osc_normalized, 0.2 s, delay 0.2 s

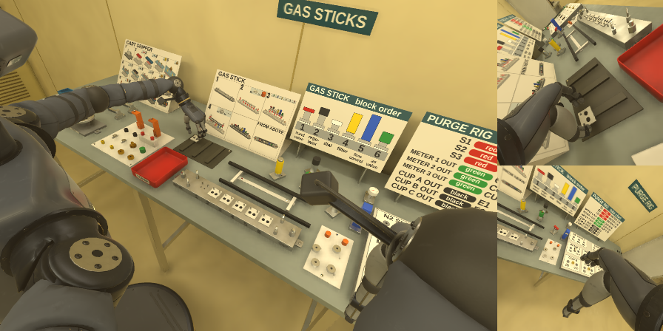R 350 -492 1207, 0 0 -100, 100 0 0, 96, tips 15 -12 123, 21 106 124, 4 106 125, -13 107 122, -28 104 102. L 621 332 885, 0 0 -100, -24 97 0, 46, tips 15 -16 124, 24 -77 126, 6 -77 125, -10 -41 66, -21 -39 59. Base. Camera 117 -455 1520, 56 49 -66, 71 -70 8

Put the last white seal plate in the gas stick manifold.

[0.000, 0.000, 0.000, 0.000, 0.000, 0.000, -1.00, 0.000, 0.000, 0.000, 0.000, 0.000, 0.000, 0.000, 0.000, 0.000, 0.000, 0.000, 0.000, 0.000, 0.000, 0.000, 0.001, 0.000, -0.075, 0.000, 0.000, 0.000, 0.05, 0.000, 0.000, 0.000, 0.000, 0.000, 0.000, 0.000, 0.000, 0.000, 0.000, 0.000, 0.000, 0.000, 0.000, 0.000, 0.000, 0.000, 0.000]
